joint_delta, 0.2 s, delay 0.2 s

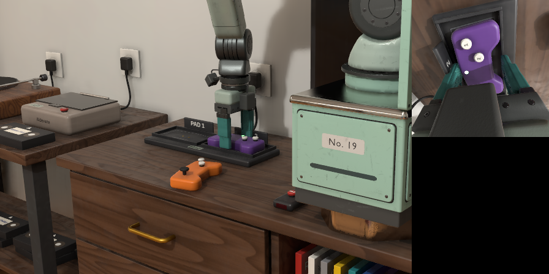R joints -10 63 -34 105 63 34 114, 447 -153 39, 0 0 -100, 0 100 0, 70. Camera -545 1039 487, 65 -71 -27, -74 -67 -4

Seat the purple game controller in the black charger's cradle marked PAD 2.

R500501501500501498499511
